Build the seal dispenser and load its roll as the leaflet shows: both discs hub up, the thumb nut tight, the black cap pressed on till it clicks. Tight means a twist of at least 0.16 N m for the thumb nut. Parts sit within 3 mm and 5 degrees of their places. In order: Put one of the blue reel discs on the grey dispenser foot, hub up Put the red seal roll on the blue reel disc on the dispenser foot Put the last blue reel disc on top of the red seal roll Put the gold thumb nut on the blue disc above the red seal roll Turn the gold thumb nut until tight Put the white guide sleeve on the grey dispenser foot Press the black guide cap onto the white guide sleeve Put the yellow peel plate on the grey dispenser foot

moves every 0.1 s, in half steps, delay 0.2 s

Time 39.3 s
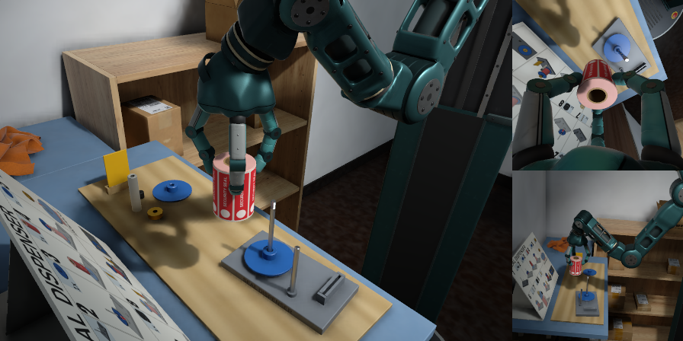C531 R501565364499600500593501462051t500466652i529516651m470517652e559547391

R548502528501494498500
R527518515501510498500
R511524506501518498500
R504520501501514498500
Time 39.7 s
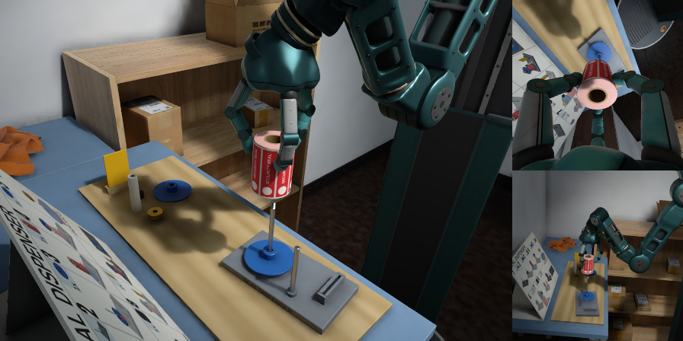C531 R512564370500600500595500468051t500466652i529516651m470517652e566551395

R499510502500508500500
hold
hold
hold
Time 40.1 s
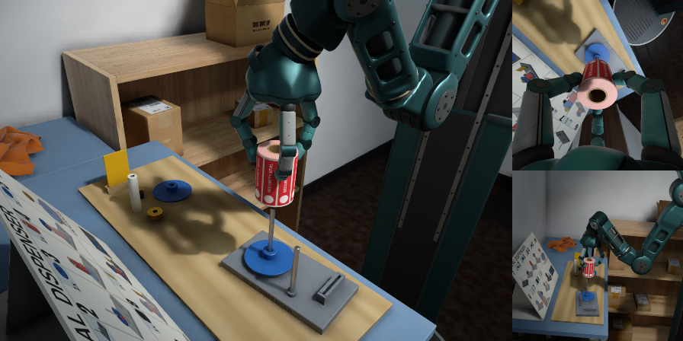C531 R512567370500600500592500461051t500466652i529516651m470517652e567551396

hold
R501500498m525484488
Rm525484488
R500500500m525484488
Rm525484488
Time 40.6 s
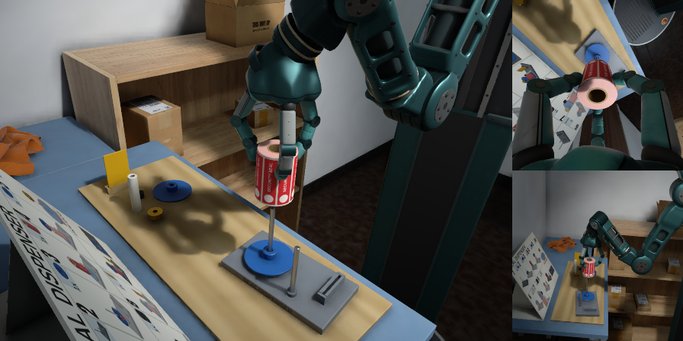C531 R512567370500600500592500461051t500466652i529516651m470517652e567551396

Rm525484488
Rm525484488
R500502500500504500500m525484488
R500504500500510500500m525484488
R502508501500516500500m525484488
R500516500500520500500m525484488
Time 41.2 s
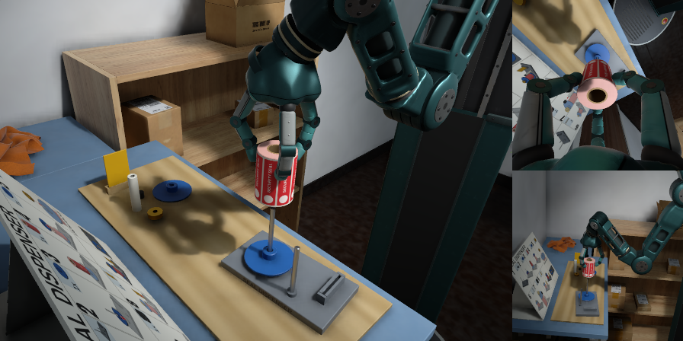C531 R512567370500600500591500459051t500466652i529516651m470517652e567551396

R501532498500518500500m525484488
R503550499500512500500m525484488
R503562499500506500500m525484488
R501566498m525483488
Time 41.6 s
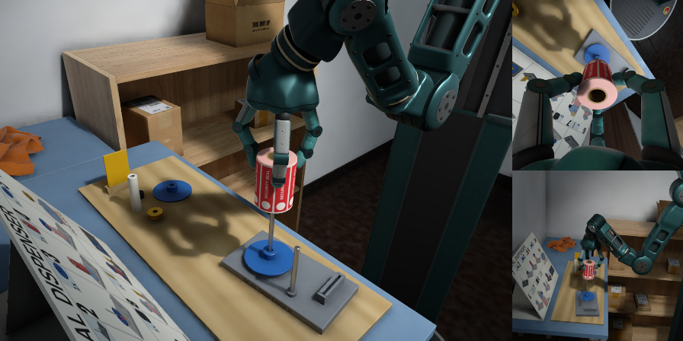C531 R512572370500600500586500448051t500466652i529516651m470517652e569552397

R500566500m525483488
R500564500i477486490m525483488
R499554502m524483488
R499540502m524483488
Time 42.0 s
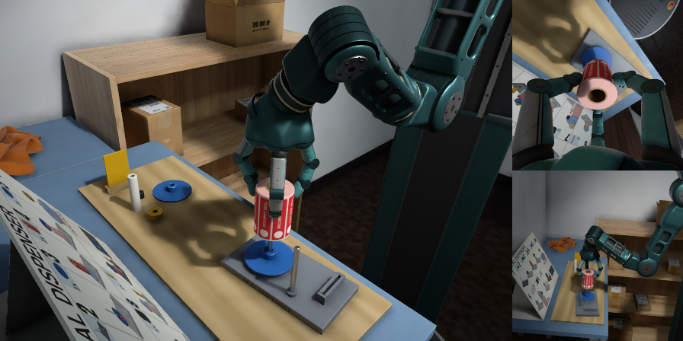C531 R512586370500600500585499447051t500466652i529516651m470517652e574554401

R501528503m524483488
R502522501m524483488
R503518499m524483488
R503518499m524483488
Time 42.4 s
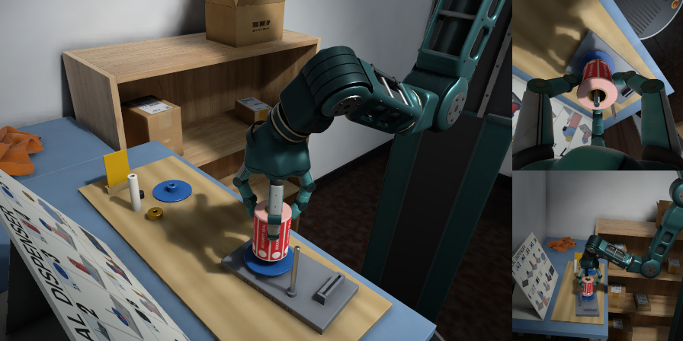C531 R512595370500600500585500447051t500466652i529516651m470517652e576555402

Rm524483488
R500504500m524483488
Rm524483488
Rm524483488
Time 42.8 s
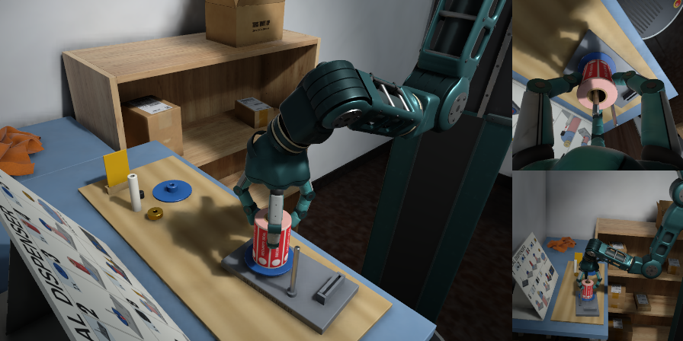C531 R512597370500600500585500447051t500466652i528516651m470517651e576555403

Rm524483488
Rm524483488
Rt500516495i482490493m519487492
Rt500506498i494496498m507495498
Rt500499500i501500500m499500500
Rt500499500
R499500502t500499500i501501500m499501500
R499486502t500498500i502501500m499501500
R502464501t500494500i506503500m495503500
R500438500t500493500i507504500m493504500
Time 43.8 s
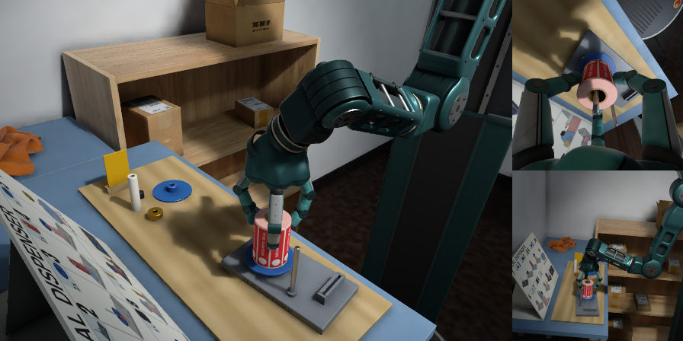C531 R512597370500600500585500447056t500463652i531518652m468519652e576555403

R497424501i506503501m495503501
R492426506
R488438513t500502501i498499501m502499501
R472464529t500508501i492495500m508495500
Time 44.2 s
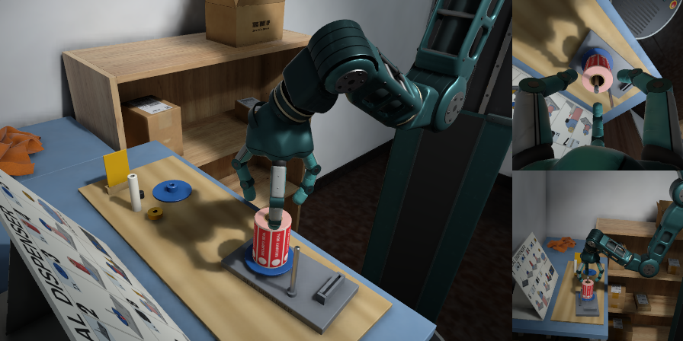C531 R512584370500600499585500447070t500456652i537521652m462522652e574554401

R454486546t500511501i490494500m511494500
R436504564t500506500i496498500m504498500
R427514573t500507498i491495497m509495497
R423524578t500503500i498499500m502499500
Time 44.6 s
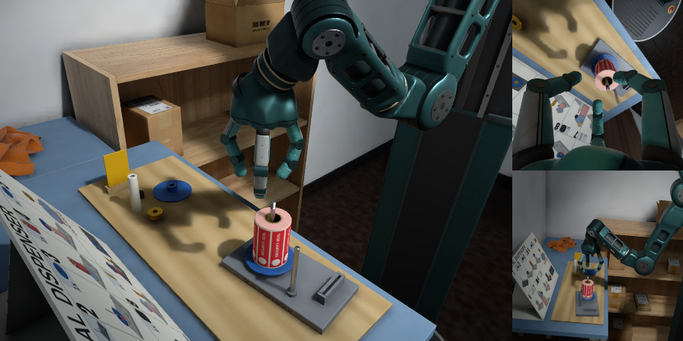C531 R503578379500600500585499447052t500466653i530517653m470517653e567552401

R422528580t500504499i496497499m505497499
R422530580t500511496i487493495m513492495
R423530578501500503500t500502500i498499500m502499500
R423532577t500507498i492495497m509495497
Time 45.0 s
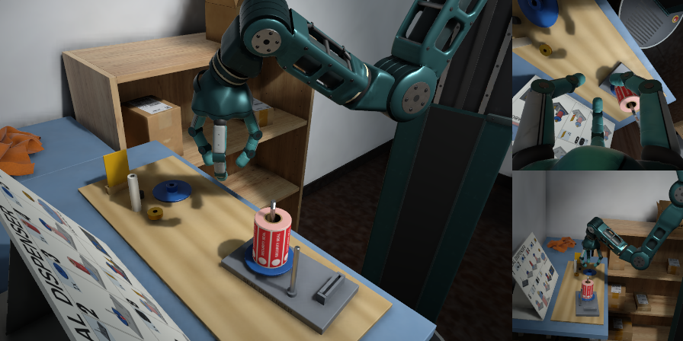C531 R487584396501600499585499447037t500472651i523513651m477513651e560550406

R424532575t500495502i506504503m493504503
R425538573t500496502
R429544572
R436550564
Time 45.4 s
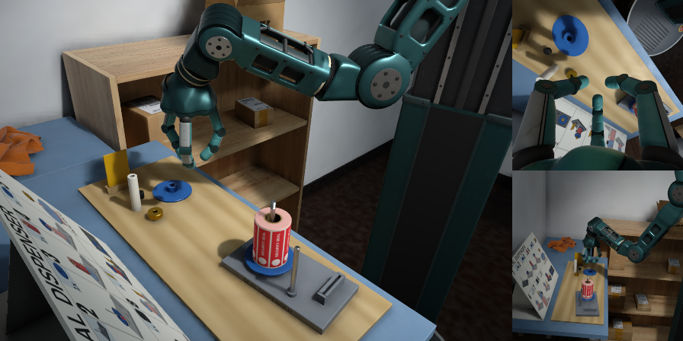C531 R471591411501600500585499447037t500472652i523513651m477513651e550546410

R448554553
R466550533
R484542516
R496524505
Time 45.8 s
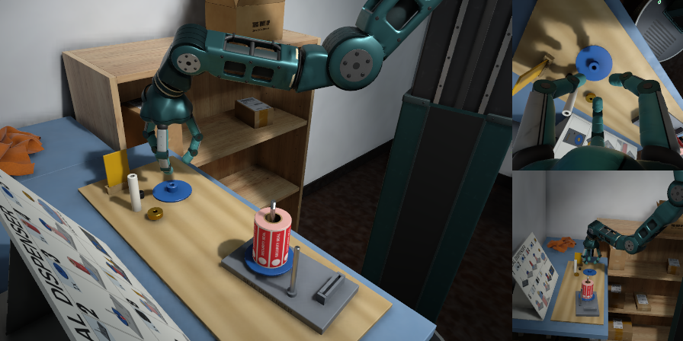C531 R461600422501600500585499447042t500471653i525514652m474515652e542542414

hold
hold
R501500498
hold
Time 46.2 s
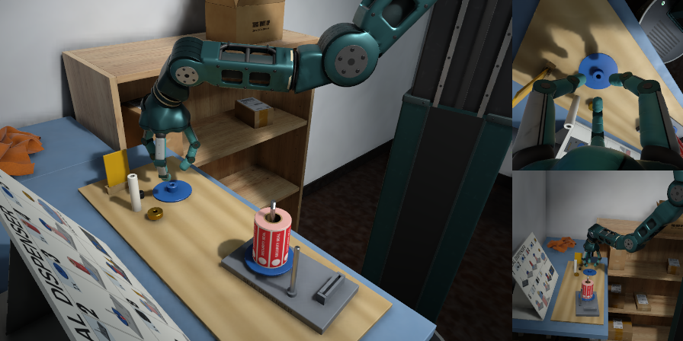C531 R460604424500600500585500447042t500471653i525514652m474515652e541541415

hold
hold
R502512501
R504524501
R503536503
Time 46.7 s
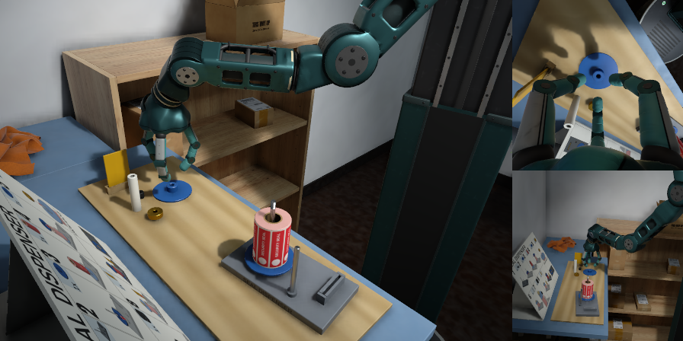C531 R460605423500600500585500447042t500471653i525514652m474515652e541541415

R501538503
R500536500
R501530498t500503499i498499500m502499500
R500518500t500509499i494496500m507496500
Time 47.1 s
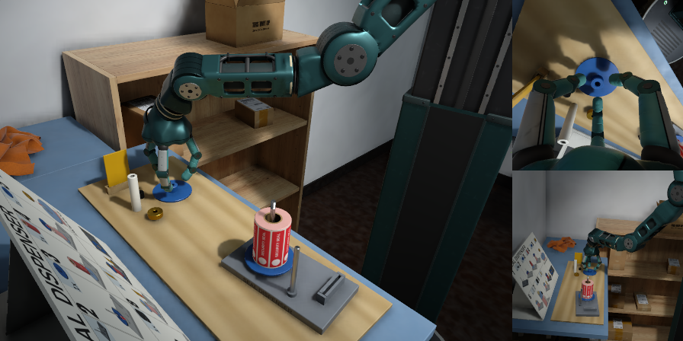C531 R461612424500600500585500447042t500471653i525514652m474515652e540540415

R502508501t500512500i490494500m510494500
R500502500t500511500i490494500m510494500
Rt500501500i497498499m503498499
Rt500505497i493496496m508495496
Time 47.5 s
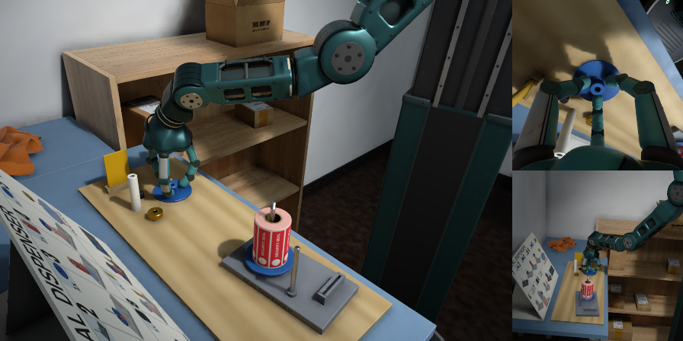C531 R460615424500600500585500447022t500481653i517510652m483510652e539540415

Rt500511494i487492492m514492492
Rt500514493i484491491m517490490
hold
Rt500512494
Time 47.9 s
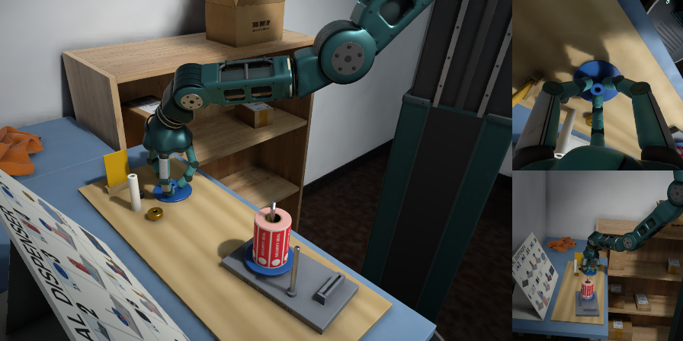C531 R461615424500600500585500447018t500483651i514508651m485509651e539540415

hold
R500500500m515491491
hold
R500496500
R503482499
R508464494
R524442478
R540428458
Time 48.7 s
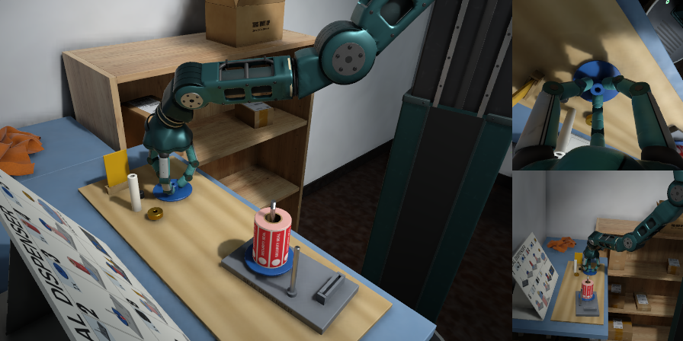C531 R461613423500600500585500447018t500483651i515508651m485509651e541541415

R554428442
R563436432
R570440425
R573444422
